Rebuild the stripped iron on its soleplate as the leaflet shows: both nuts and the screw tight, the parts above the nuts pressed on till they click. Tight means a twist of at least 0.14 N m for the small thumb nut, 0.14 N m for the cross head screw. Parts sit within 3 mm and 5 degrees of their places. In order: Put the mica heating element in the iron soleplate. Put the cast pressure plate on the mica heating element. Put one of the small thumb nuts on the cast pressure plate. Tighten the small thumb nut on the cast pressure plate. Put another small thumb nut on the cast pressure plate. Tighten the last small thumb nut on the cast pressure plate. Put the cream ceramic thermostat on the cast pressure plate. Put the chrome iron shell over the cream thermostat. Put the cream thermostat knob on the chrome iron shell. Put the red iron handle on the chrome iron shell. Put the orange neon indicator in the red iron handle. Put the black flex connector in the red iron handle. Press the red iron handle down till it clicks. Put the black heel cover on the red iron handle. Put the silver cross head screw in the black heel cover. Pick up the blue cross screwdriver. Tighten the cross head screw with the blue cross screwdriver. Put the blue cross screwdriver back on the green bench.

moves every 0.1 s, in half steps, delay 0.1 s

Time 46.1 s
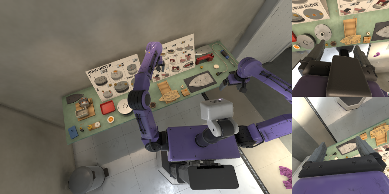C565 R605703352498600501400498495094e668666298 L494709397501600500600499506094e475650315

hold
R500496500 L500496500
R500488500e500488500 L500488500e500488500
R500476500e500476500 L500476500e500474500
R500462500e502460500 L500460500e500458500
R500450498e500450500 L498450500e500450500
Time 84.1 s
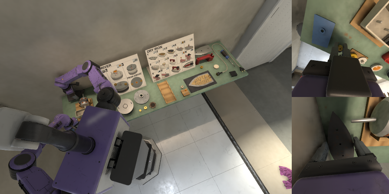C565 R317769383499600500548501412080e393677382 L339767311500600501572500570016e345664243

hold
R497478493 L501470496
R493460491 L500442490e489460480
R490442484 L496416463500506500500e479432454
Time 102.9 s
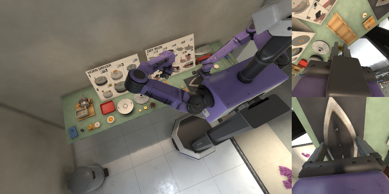C565 R590775414501600500465501594094e656673439 L514727394501600500583499444016e473635331

R501440504 L551516512500478500500
R506412529 L584528521500464500500
R513410561 L605536526500454500500e555482604
R519432598 L617542528500450500500e568490612
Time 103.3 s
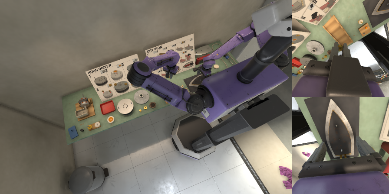C565 R591764417501600500465500594094e658667440 L523730397500600499590499456016e477633339

R526460623500500500500 L619544528502448498500e578496609
R527482640 L617544528502448498500e587498602
R528488644502498500500 L617542528502448498500e595504595
R528488646 L617544528502448498500e602510588
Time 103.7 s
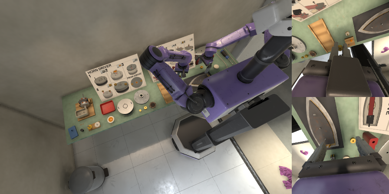C565 R594757435501600500465501594094e668660438 L541737402500600500599500483016e491631359

R530490644 L617544528502448498500e609518581
R528490644502500500500 L617544528500448498500e610522572
R526490644 L619542530500446498500e612526562
R525490639 L619542530502446498500e615532552
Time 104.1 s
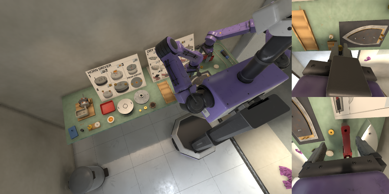C565 R599755464501600500464500593094e670659437 L564746408500600500598500519016e509634374

R526490634502500500500 L619544530502448498500e615540544
R523494617 L617544530502448498500e604552536
R518500594504500501500 L615542528502448498500e582570531
R509512558 L607540527502452498500e563584526
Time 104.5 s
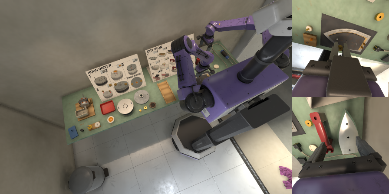C565 R603753485500600500464500593094e665661438 L582753413500600500589500545016e529641383

R502520527 L596538523502458498500e550584518
R499518506 L570538519502466500500e537580512
L545540511502474500500e523566506
L521536507e506552503
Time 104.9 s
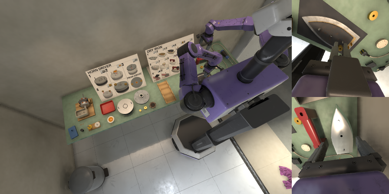C565 R604756492500600502464499593094e661664439 L601761417500600500572500569016e540655387

L508530503e500538502
Le496522501
L498508500
hold
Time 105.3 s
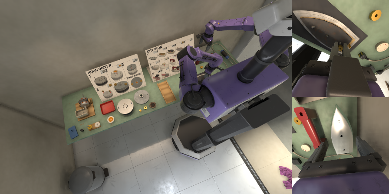C565 R604756492500600502464498593094e661664439 L602766418500600501570499572016e541663387

L500500500500498500500
hold
hold
hold
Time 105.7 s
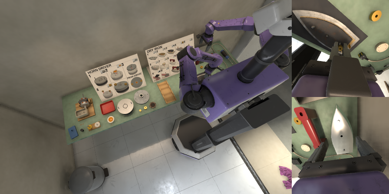C565 R604756492500600502464498593094e661664439 L602766418500600501569499572016e541664387

hold
L498502500
L496504501e492514501
hold
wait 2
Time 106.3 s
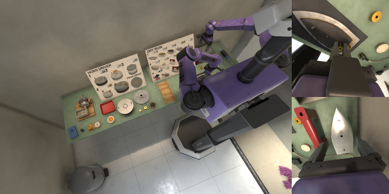C565 R604756492500600502464498593094e661665439 L602766418500600501569499572016e539665388

hold
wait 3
L498510500
L498518498e496522499
L498518498
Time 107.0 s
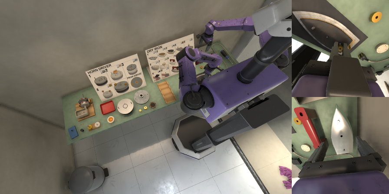C565 R604756492500600502464498593094e661665439 L602766418500600501569499572016e539665388

hold
hold
hold
hold
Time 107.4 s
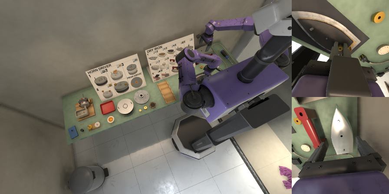C565 R604756492500600502464498593094e661664439 L602769418500600501569499572016e539668387

L500506500
L500510500500508500500e492526499
L502510500500550500500e475556494
L502504500500596500500e467562491
L502502500500628500500
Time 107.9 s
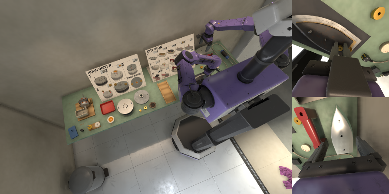C565 R604756492500600502464498593094e661664439 L602770418500600501575499567016e537672387

L502502500500640500500e487534494
L502502500500642500500
L502502498500644500500e491528495
L502502498500642500500
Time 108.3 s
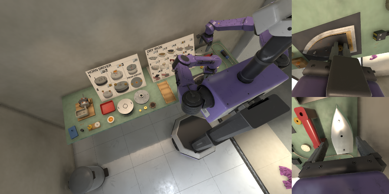C565 R605756492500600502464498593094e661664439 L603770418501600501598499481016e534679386

L502502498500642500500e495526493
L501502496500642500500
L501502496500644500500e493526493
L501502496500644500500
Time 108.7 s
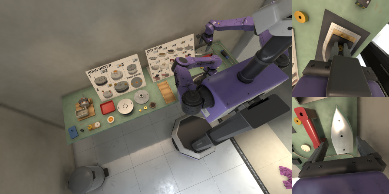C565 R604756492500600502464498593094e661664439 L604770417501600500548499413016e533683385

L499502496500644502500e495522493
L499502496500642500500
L496502497500642500500e491520493
L496502497500642500500
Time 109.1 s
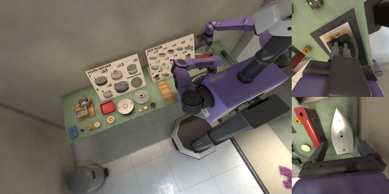C565 R604756492500600502464498593094e661664439 L604770416500600499464499407016e532686384

L496502497502644500500e493514495
L496502499502644500500e495514495
L496502499500644500500e493518493
L496502501500642500500
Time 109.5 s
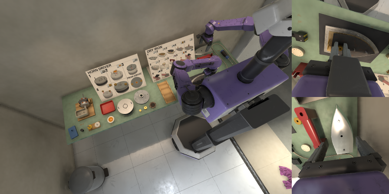C565 R604756492500600502464498593094e661664439 L603770415500600500405500468016e531688383

L496502501500642500500e497512495
L496502501502642500500e495512495
L495502503500642500500e495516493
L497502504500644500500
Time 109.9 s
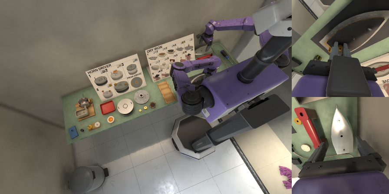C565 R604756492500600502464498593094e661664439 L602770416499600500415499552016e530690382

L497502504500636500500e499512496
L497502504500594500500
L500502502500546500500
hold
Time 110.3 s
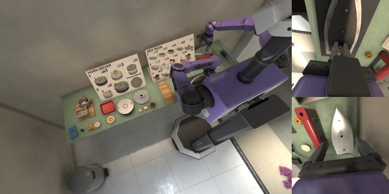C565 R604756492500600502464498593094e661664439 L601770417500600500470500595016e529692381

hold
hold
L500502502500500500515
L500502502500500500511
L500502500
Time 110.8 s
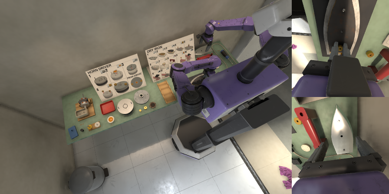C565 R604756492500600502464498593094e661664439 L601770417500600500473499596024e529692381

hold
L502500498502476500500
L504498501500432500500e504496501
L506498501500390500500
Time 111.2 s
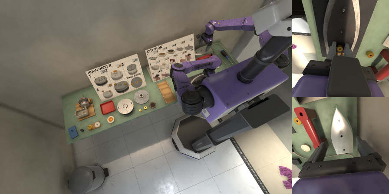C565 R604756492500600502464498593094e661664439 L601771417500600501470499595027e530692381

L504500501500370500500e506494503
L500500500500364500500
L500500500500364500500e500494502
L498498500500364500500
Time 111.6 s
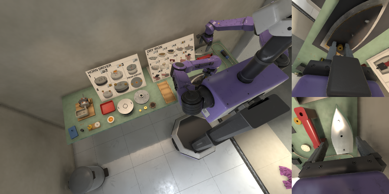C565 R604756492500600502464498593094e661664439 L602771416499600500415499552027e531691382

L500500500500364500500e502492502
L500500500500364500500
L500500500500364500500e502492502
L500500500500364500500
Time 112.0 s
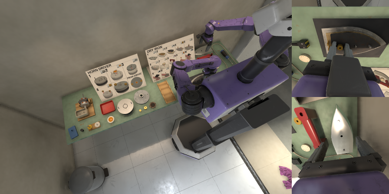C565 R604756492500600502464498593094e661664439 L602770416500600500404500471027e531689383

L500500500500364500500e503488505
L500500500500364500500e503488505
L500498500500364500500
L500498500500364500500e503486505
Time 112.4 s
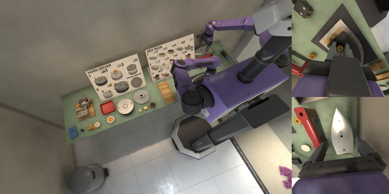C565 R604756492500600502464498593094e661664439 L603770416500600500458500409027e531687384

L500498500500364500500
L500500500500364500500e504490503
L500500500500364500500
L500500498498364498500e505484505
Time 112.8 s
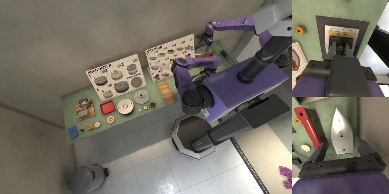C565 R604756492500600502464498593094e661664439 L603770417500600500539500408027e532683385

L500500500500364498500e503480505
L498498500500364500500
L500500498500364500500e509480505
L500498500500366500500e506482503
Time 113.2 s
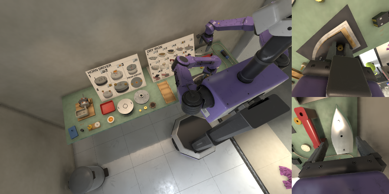C565 R604756492500600502464498593094e661664439 L603770417501600500591499458027e533680386

L500500498500366498500
L500500500500364500500e510478503
L500500500500364500500
L500500500500388500500e512482504
